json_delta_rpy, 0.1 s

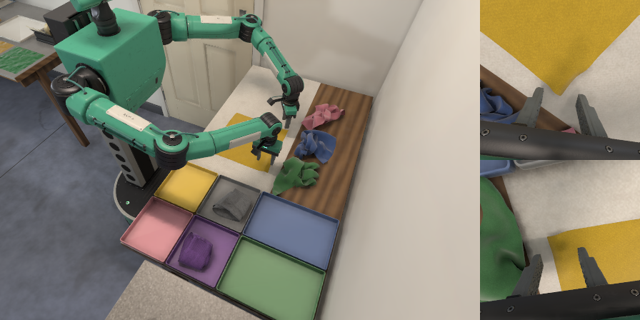R 682 19 69, -1 0 -100, -100 0 1, 50. L 685 272 68, -1 0 -100, -50 86 1, 47. Base. Camera 894 -696 1013, -26 56 -79, 91 42 0

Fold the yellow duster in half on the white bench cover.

{"right": {"position": {"x": 0.7, "y": 0.4, "z": -2.5}, "grip": 0.43}, "left": {"position": {"x": 0.4, "y": -0.3, "z": -2.1}, "rotation": {"roll": -0.1, "pitch": 0.0, "yaw": 3.9}, "grip": 0.45}}
